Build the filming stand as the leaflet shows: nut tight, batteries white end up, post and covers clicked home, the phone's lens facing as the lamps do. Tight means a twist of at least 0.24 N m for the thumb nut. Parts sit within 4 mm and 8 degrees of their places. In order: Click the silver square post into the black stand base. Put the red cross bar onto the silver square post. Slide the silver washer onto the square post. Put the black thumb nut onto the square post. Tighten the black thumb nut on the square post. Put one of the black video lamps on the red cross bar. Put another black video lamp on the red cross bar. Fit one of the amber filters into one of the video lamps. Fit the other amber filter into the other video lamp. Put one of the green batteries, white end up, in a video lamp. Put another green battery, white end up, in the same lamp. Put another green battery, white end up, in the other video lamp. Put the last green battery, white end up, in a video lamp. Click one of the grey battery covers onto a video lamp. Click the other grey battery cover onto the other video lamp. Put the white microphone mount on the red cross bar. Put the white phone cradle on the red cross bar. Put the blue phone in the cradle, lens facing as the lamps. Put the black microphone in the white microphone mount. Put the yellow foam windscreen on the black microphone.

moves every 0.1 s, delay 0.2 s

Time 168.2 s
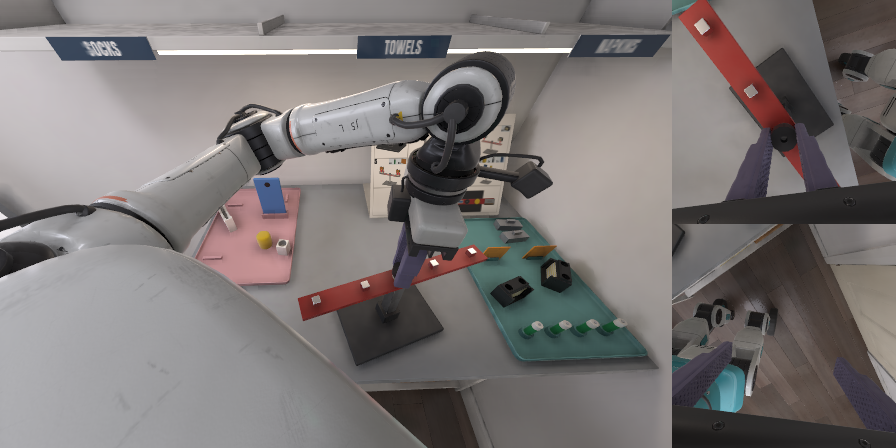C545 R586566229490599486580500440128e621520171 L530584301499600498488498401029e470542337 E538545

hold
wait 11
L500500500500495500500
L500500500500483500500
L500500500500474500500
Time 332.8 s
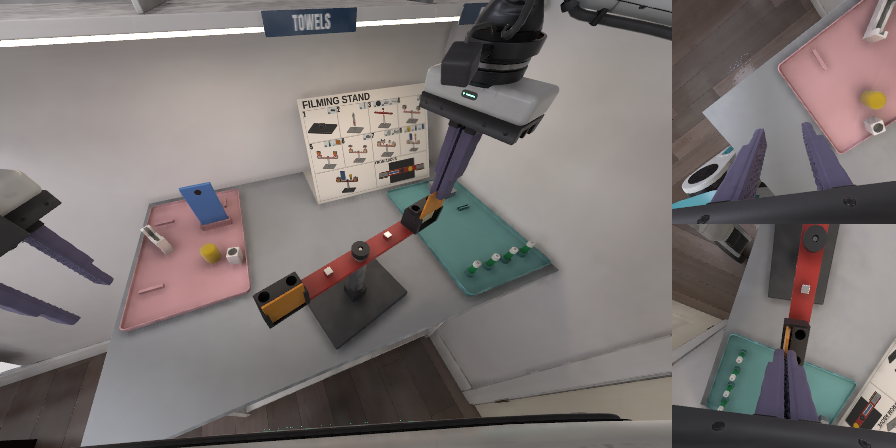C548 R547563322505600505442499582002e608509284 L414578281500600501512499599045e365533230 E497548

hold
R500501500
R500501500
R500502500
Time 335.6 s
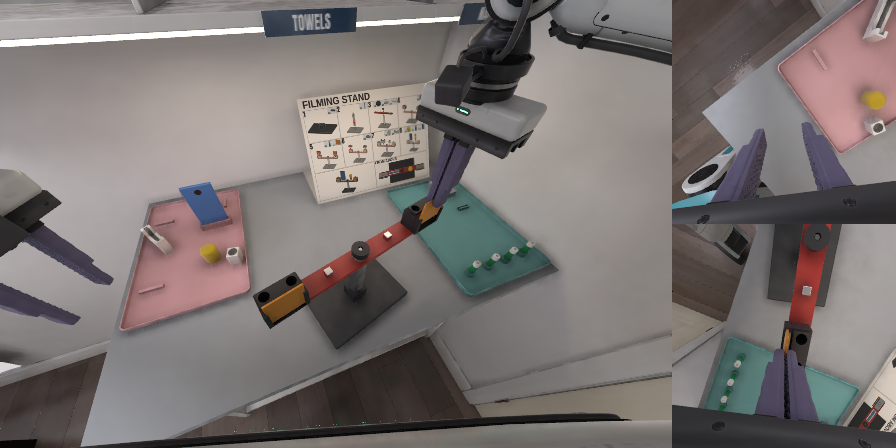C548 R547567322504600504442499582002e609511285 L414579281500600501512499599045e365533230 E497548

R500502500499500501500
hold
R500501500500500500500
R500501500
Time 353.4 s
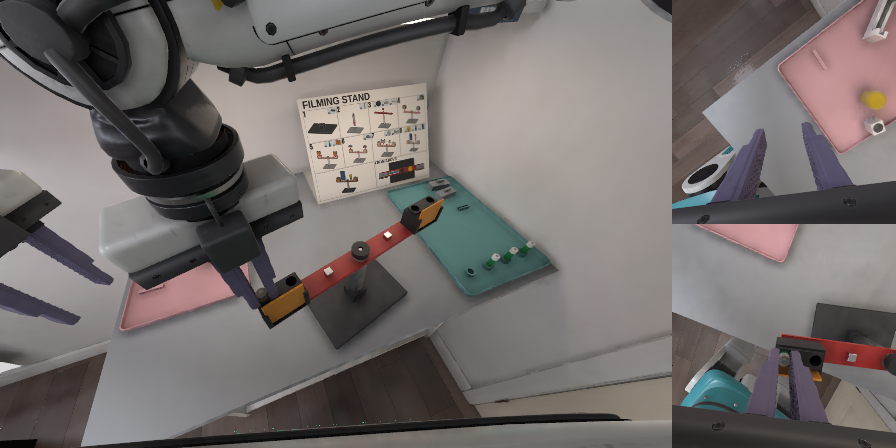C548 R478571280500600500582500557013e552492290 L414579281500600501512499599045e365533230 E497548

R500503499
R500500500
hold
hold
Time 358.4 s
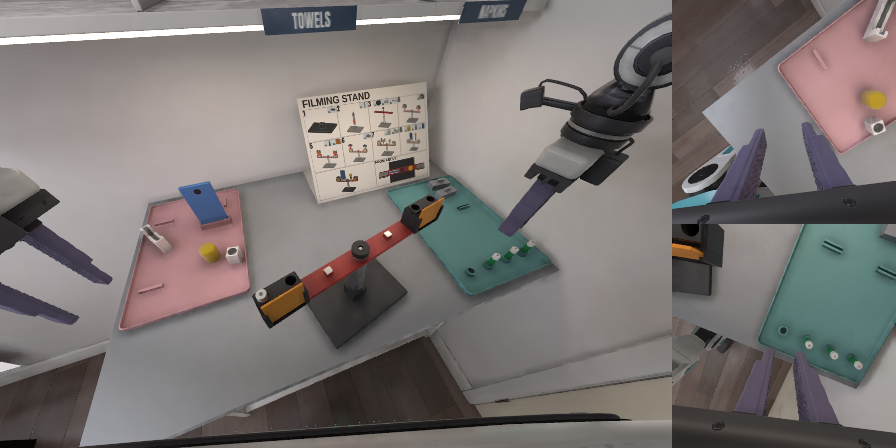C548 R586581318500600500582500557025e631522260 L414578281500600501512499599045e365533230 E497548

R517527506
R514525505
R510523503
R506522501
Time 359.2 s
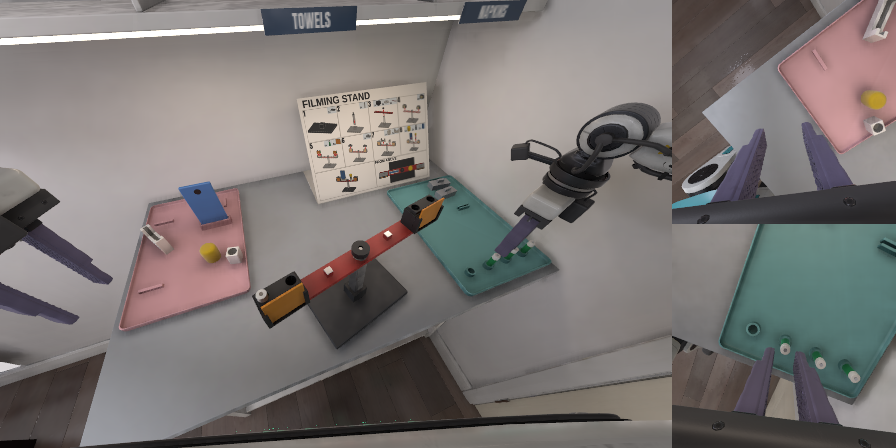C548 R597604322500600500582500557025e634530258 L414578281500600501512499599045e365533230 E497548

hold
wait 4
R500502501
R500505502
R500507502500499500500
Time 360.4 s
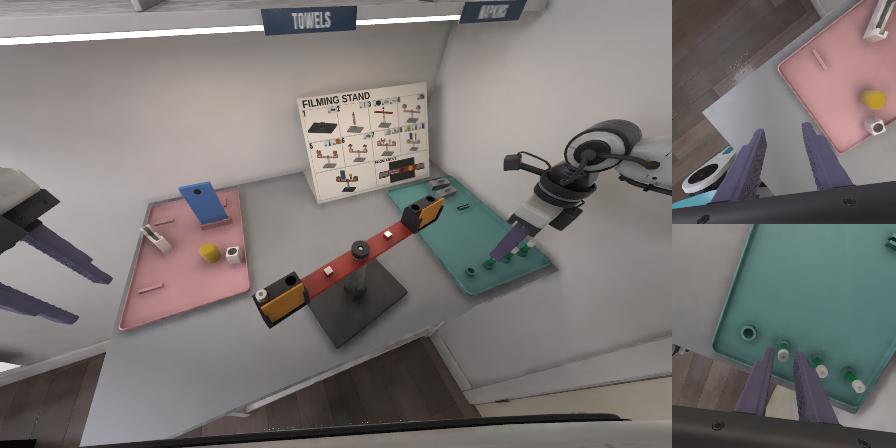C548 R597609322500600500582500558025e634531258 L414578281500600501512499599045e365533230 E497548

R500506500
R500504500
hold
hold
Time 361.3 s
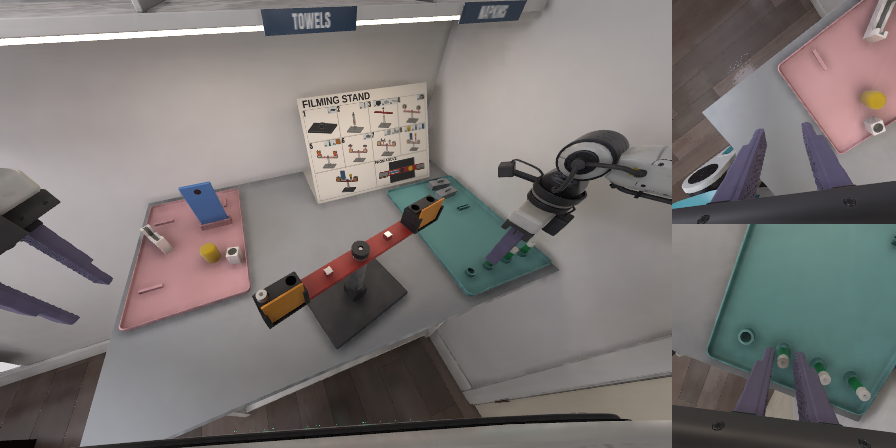C548 R596612323500600501582499558025e633531259 L414578281500600501512499599045e365533230 E497548

R500500500
R500500500500500500495
hold
hold
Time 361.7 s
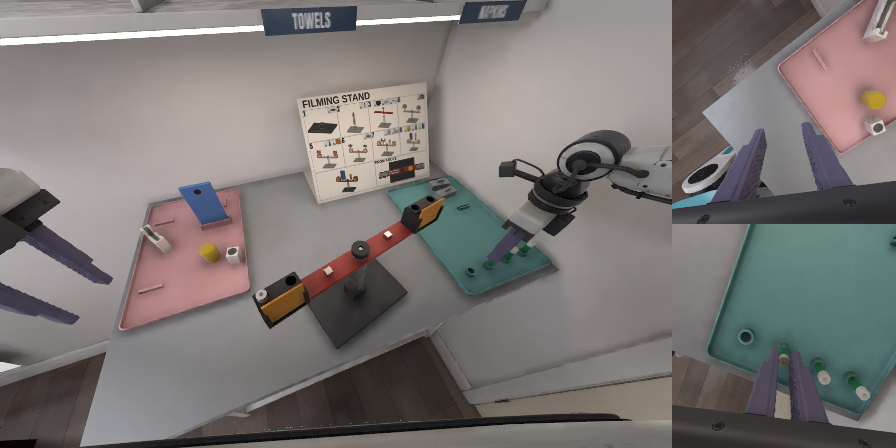C548 R596612323500600501582499558013e633531259 L414578281500600501512499599045e365533230 E497548

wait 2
R499491499
R498481499
R498475500
R498473500
R496473499
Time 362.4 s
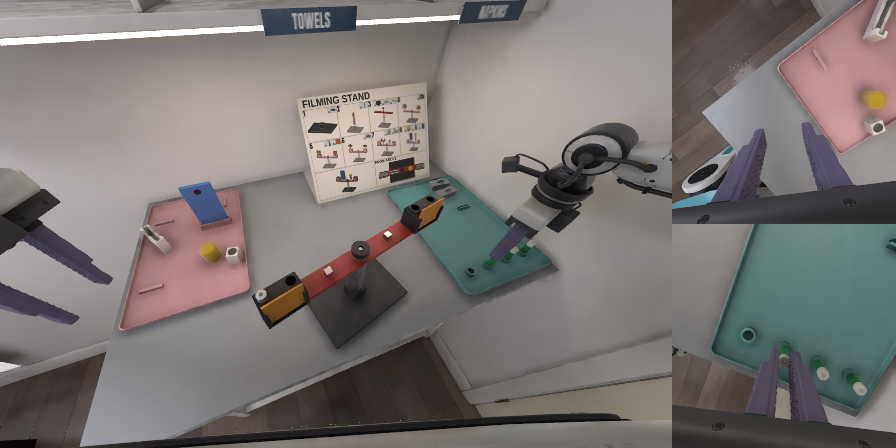C548 R596608322500600501582499558013e634530258 L414578281500600501512499599045e365533230 E497548

R494472499
R492471499
R489470498
R487469497e496487505
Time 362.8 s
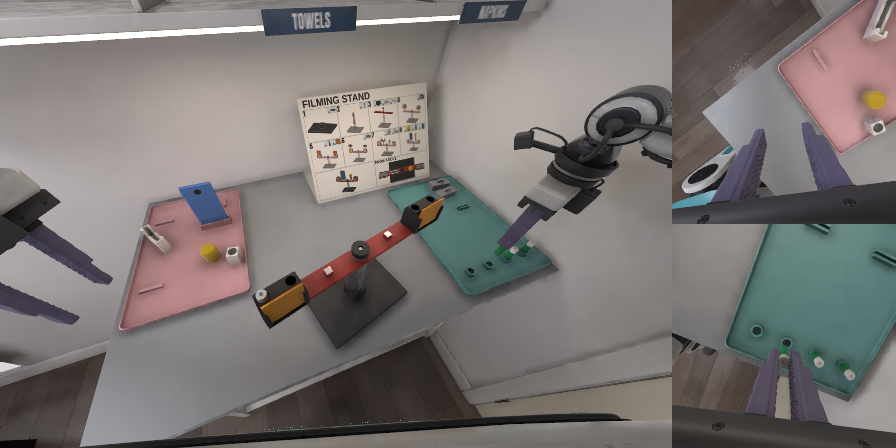C548 R594596322500600501582499558013e634528258 L414578281500600501512499599045e365533230 E497548

R486470496
R484474494
R482477492
R478478491
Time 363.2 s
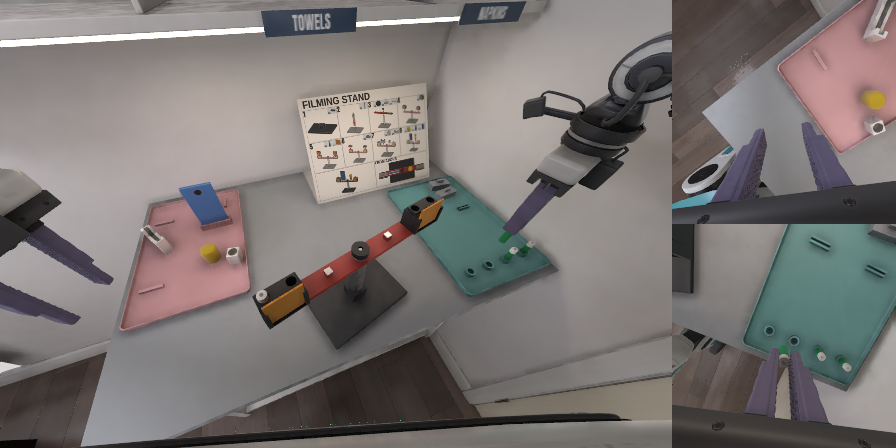C548 R589583321500600501582499558013e632524260 L414579281500600501512499599045e365533230 E497548

R475479490
R471479490
R467480488
R464482487e487483512
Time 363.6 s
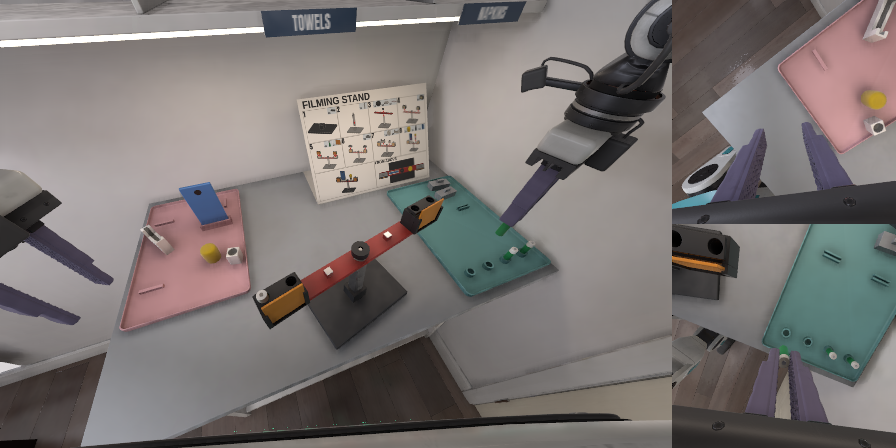C548 R579573317500600501582499558013e630520263 L414579281500600501512499599045e365533230 E497548

R463483486
R462483486
R462483486
R462488486
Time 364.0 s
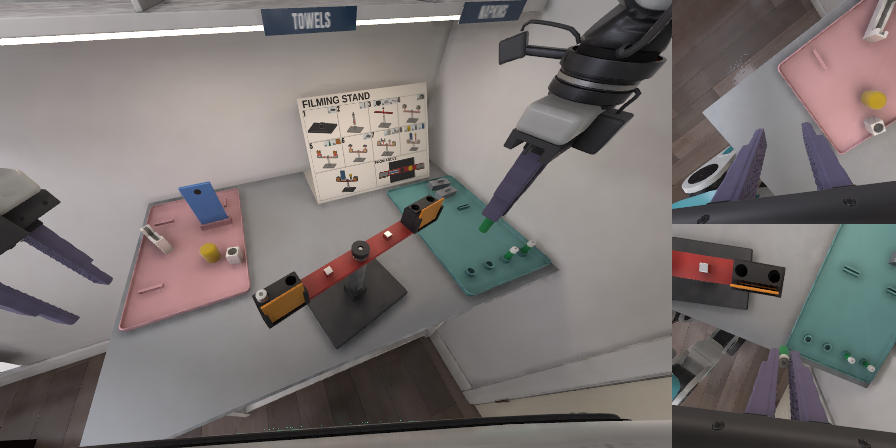C548 R564564311501600501582499558013e624512269 L414578281500600501512499599045e365533230 E497548

R462493485500499501500e480483513
R463495485
R463495486
R462496488
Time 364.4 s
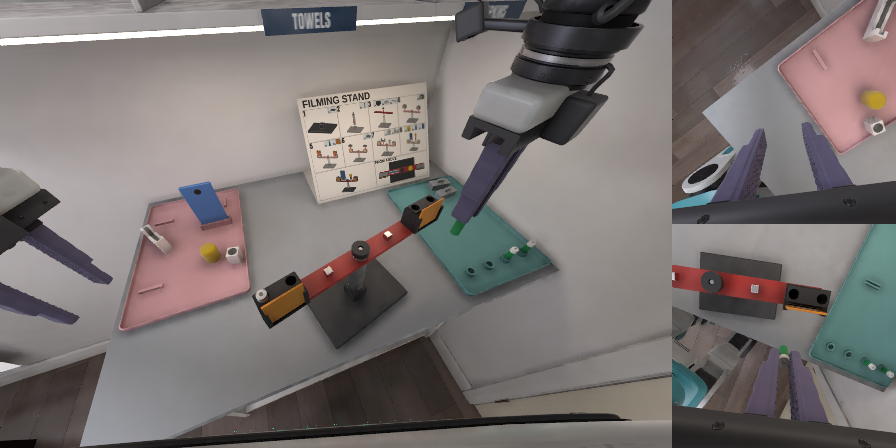C548 R547559305501600501581499558013e615505275 L414578281500600501512499599045e365533230 E497548

R462496490
R463496492
R464497492e470486510
R464497491
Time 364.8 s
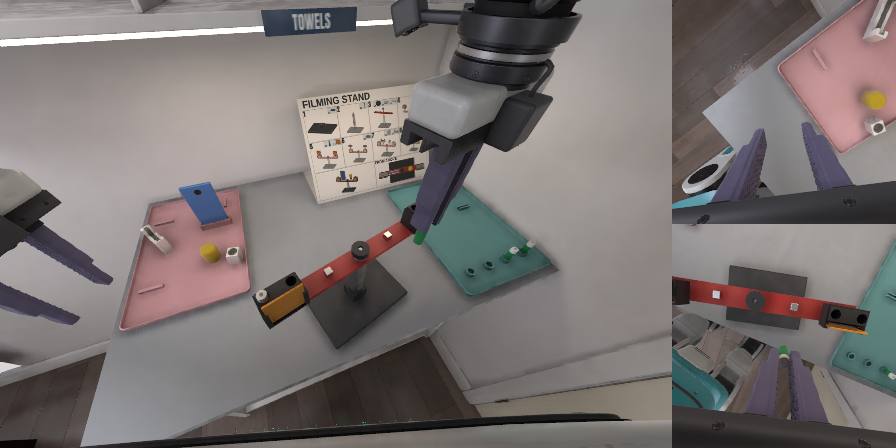C548 R531557299501600501581499558013e603498282 L414578281500600501512499599045e365533230 E497548

R464497490
R464498491
R465499492
R467499492
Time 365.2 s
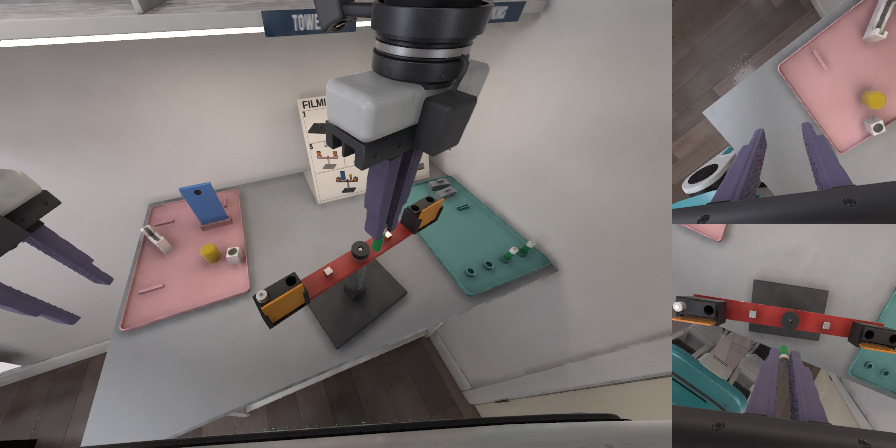C548 R514556295500600501581499559013e589493286 L414578281500600501512499599045e365533230 E497548

R469499491
R469502490
R470505490
R473506490
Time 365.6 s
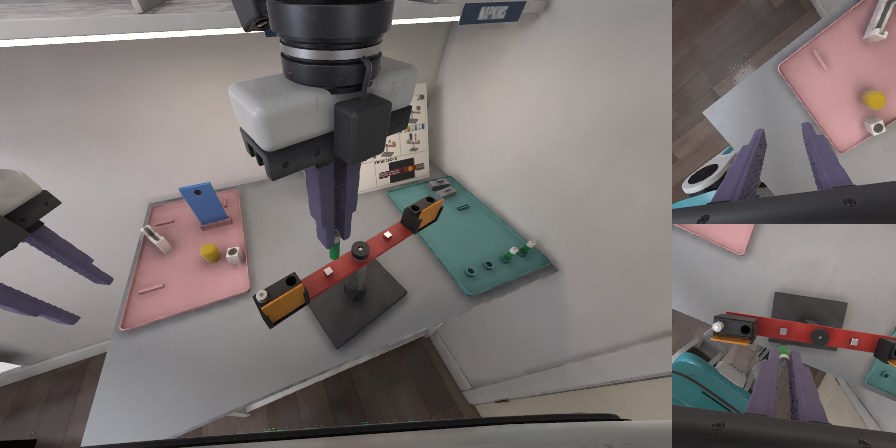C548 R500555292500600501581499558013e575490288 L414578281500600501512499599045e365533230 E497548

R478506491
R485510493
R491513496e491500500
R497509498
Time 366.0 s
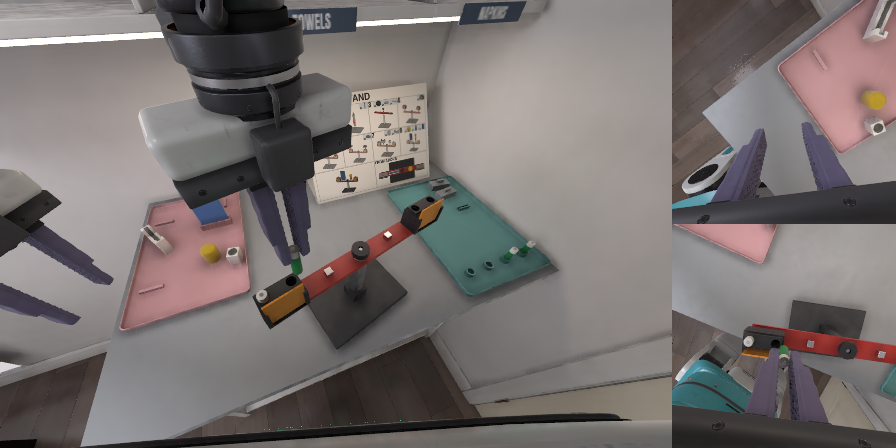C548 R488558287500600501581499558013e563489289 L414578281500600501513499599045e365533230 E497548

hold
R500500500
hold
hold
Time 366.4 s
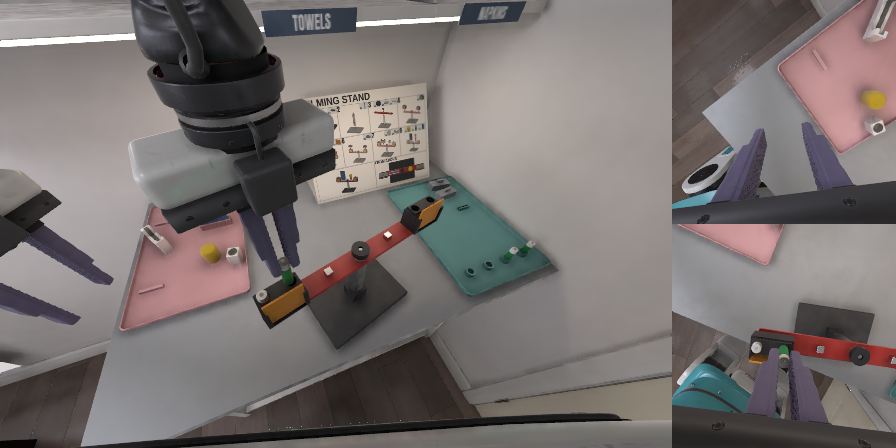C548 R486561286500600501581499559013e561489289 L414579281500600501513499599045e365533230 E497548

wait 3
R501500501
R502500501
R503499500
hold
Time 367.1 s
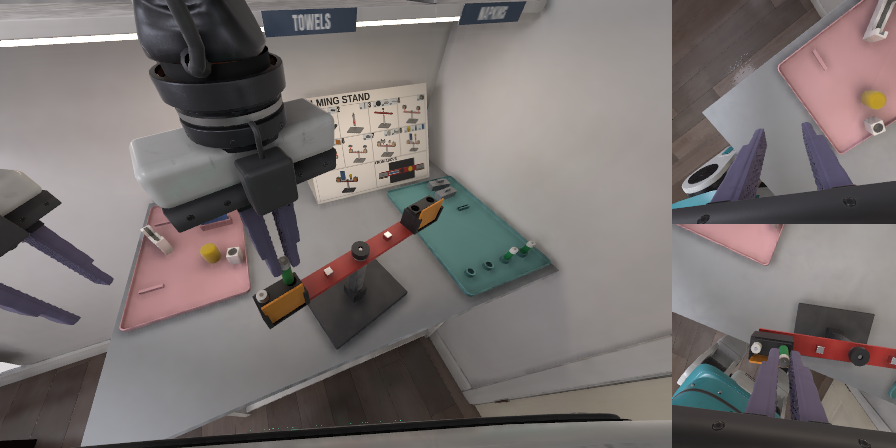C548 R486561286500600501581499559013e561490289 L414579281500600501512499599045e365533230 E497548

R501500500
R501500500
hold
hold
hold
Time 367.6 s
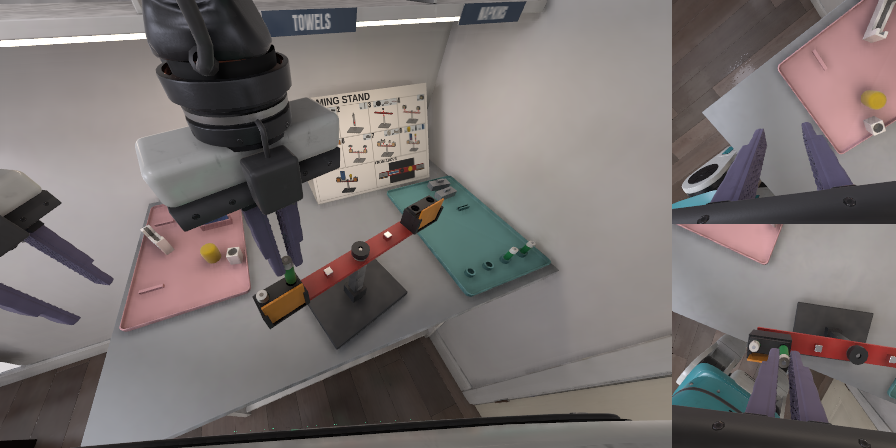C548 R487561286500600501581499558013e562490289 L414579281500600501512499599045e365533230 E497548

hold
R500501500
R500503500
R500504500
R500503500
R500503500
R500504500
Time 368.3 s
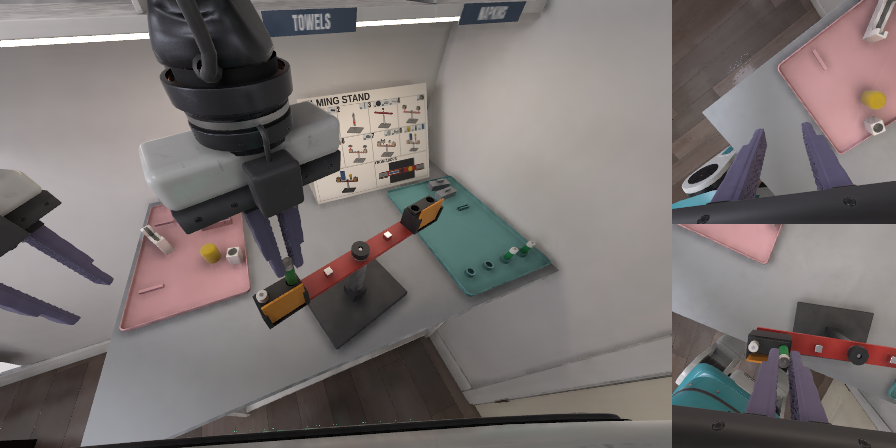C548 R486562286500600501581499559013e562490289 L414579281500600501512499599045e365533230 E497548

R500504500
R500504500
R500504500
R500504500
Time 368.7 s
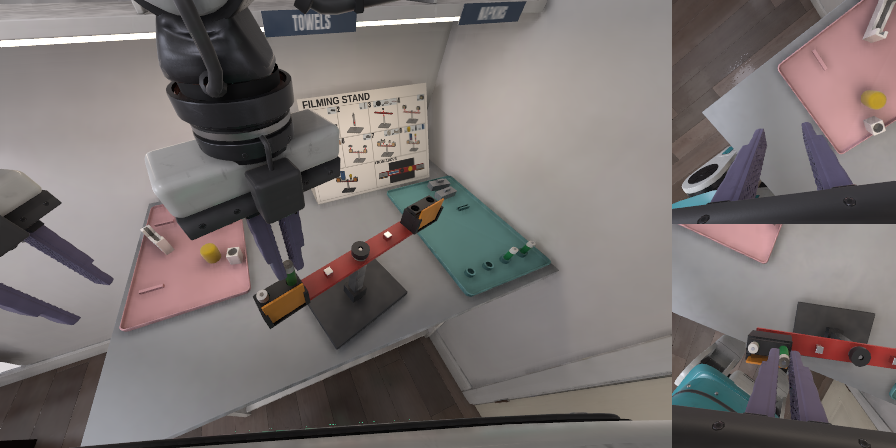C548 R487564286500600501581499559013e562490290 L414579281500600501512499599045e365533230 E497548

R500504500
R499504500
R499504500
R500504500
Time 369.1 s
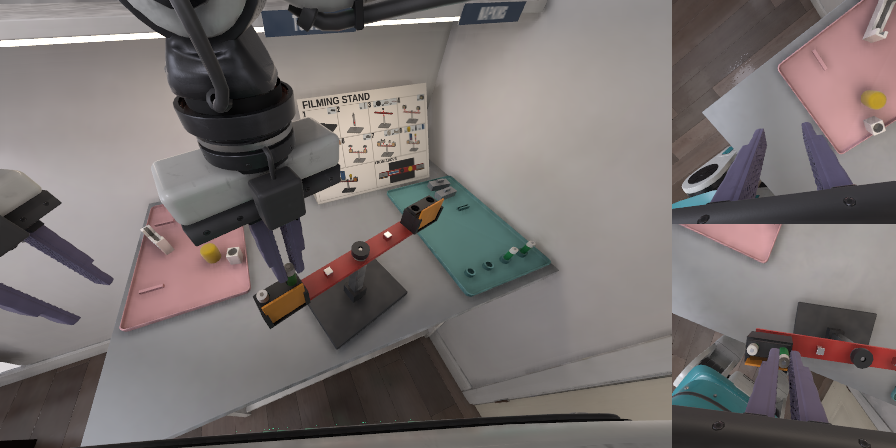C548 R487565286500600501581499559013e562491290 L414579281500600501512499599045e365533230 E497548

R501504499
R500504500
R500504500
R500504500
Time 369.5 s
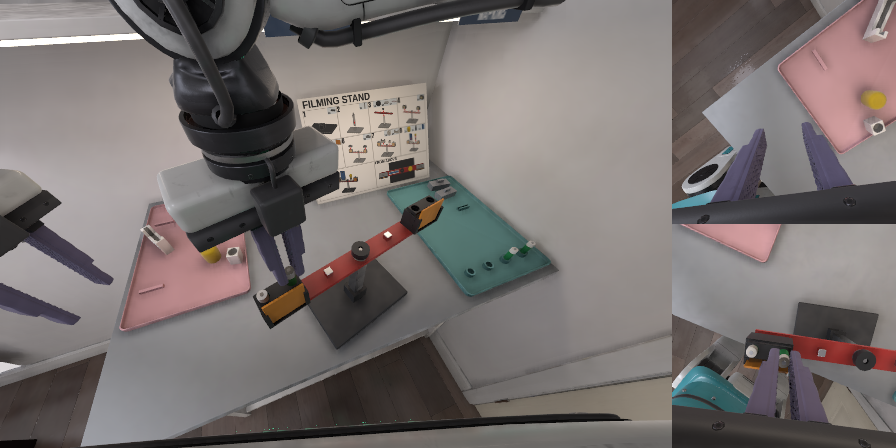C548 R486567286500600501581499559013e561492291 L414579281500600501512499599045e365533230 E497548

R500504500
R500504501
R500504501
R499504500
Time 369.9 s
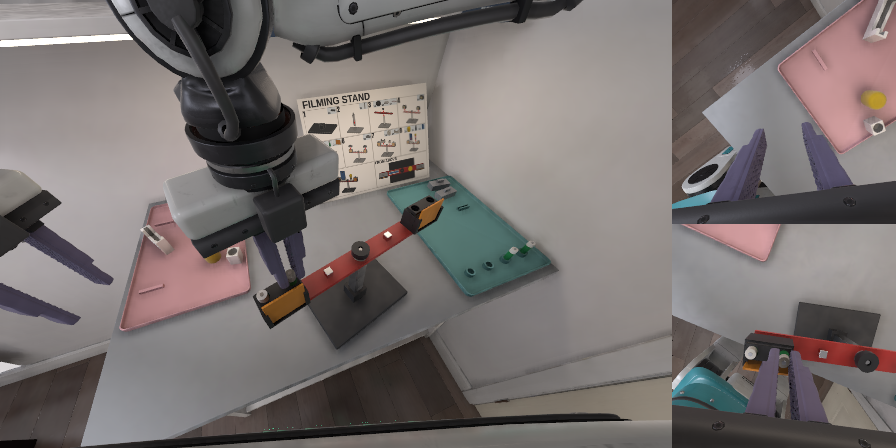C548 R486569286500600501581499558013e561492291 L414579281500600501512499599045e365533230 E497548

R500505500
R501505500
R501503500
R500500500
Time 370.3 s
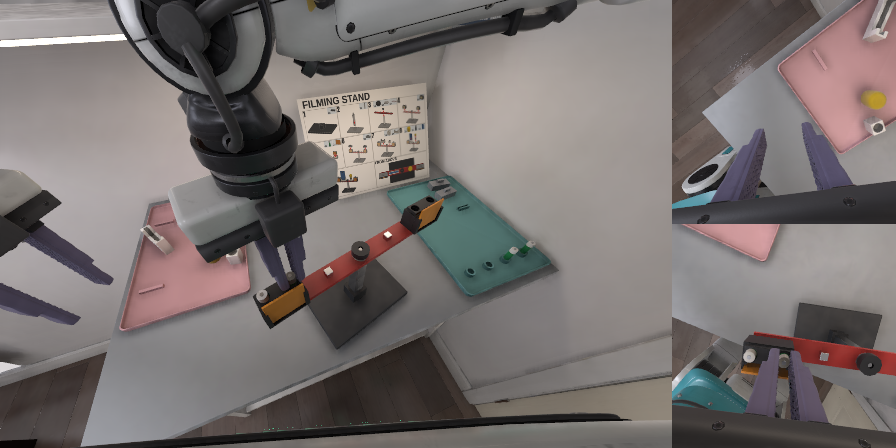C548 R486571286500600501581499559013e561493292 L414579281500600501512499599045e365533230 E497548

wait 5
R500499500500500500515
R500499500500500500512
R500499500
hold
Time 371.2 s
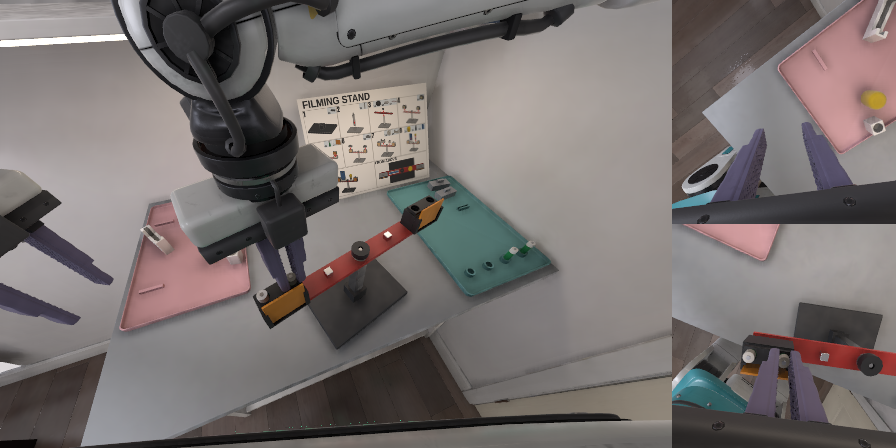C548 R486571286500600501581499559013e561493292 L414579281500600501512499599045e365533230 E497548

hold
hold
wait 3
R500489499
R500480499
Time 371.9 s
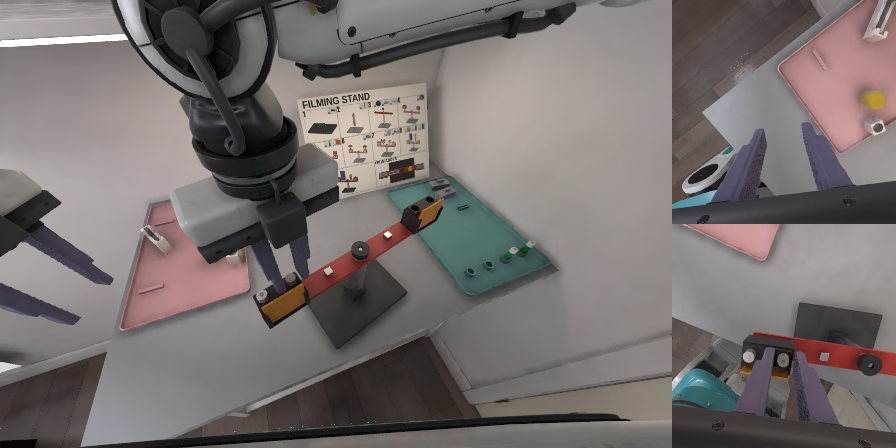C548 R486571286500600501581499559025e561493292 L414579281500600501512499599045e365533230 E497548

R501483500
R505490501
R511494503
R518496504
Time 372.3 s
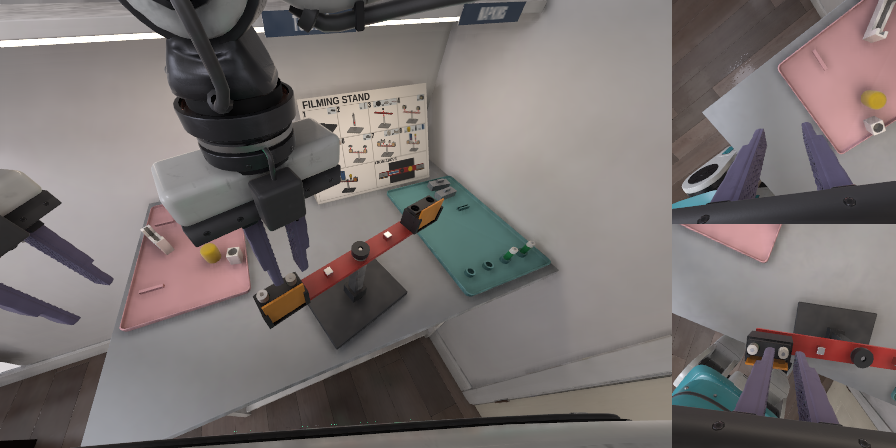C548 R487565286500600501581499559025e562491290 L414579281500600501512499599045e365533230 E497548

R527497506
R534498508
R540498510
R543499511
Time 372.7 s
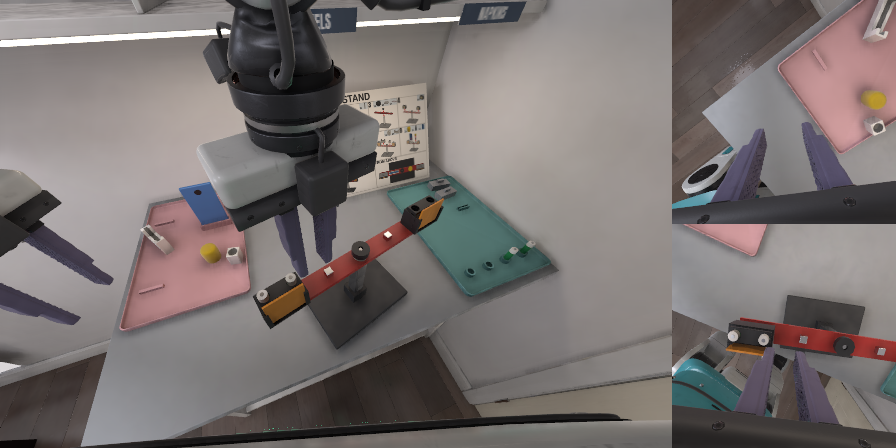C548 R496563288500600502581499559025e570491290 L414579281500600501512499599045e365533230 E497548

R544500510
R544501510e540508488
R542501511
R539501512
